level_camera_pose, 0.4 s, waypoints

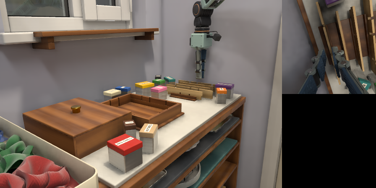R 267 210 1052, 0 100 0, -64 0 -77, 17. Camera 1080, -1 27 96, 100 3 0
R567552513500600500436500423017

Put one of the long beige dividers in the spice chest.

R566561513500600500436500423017
